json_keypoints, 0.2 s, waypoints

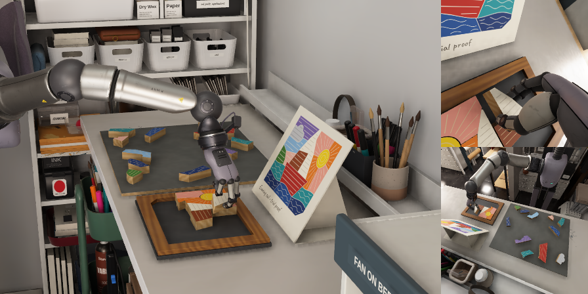R 539 -499 66, -4 29 -96, 24 -93 -29, 27, tips 13 20 104, 20 58 105, 5 60 105, -9 35 47. Base. Camera 120 -1895 675, 27 91 -32, 96 -28 0
{"arm": {"points": [544.7, -534.0, 181.0, 533.7, -477.8, 73.0, 545.2, -521.0, 59.4], "thumb": [12.8, 19.5, 104.5], "index": [19.6, 57.6, 105.1], "middle": [5.5, 60.2, 104.9], "ring": [-8.6, 35.3, 47.3]}, "base": [0.0, 0.0, 0.000]}

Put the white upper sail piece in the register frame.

{"arm": {"points": [545.6, -532.7, 172.8, 536.4, -482.6, 62.9, 543.7, -512.4, 53.4], "thumb": [13.7, 30.3, 101.6], "index": [19.0, 53.5, 104.3], "middle": [5.2, 54.7, 103.2], "ring": [-8.6, 35.0, 48.0]}, "base": [-0.1, 0.0, 0.000]}
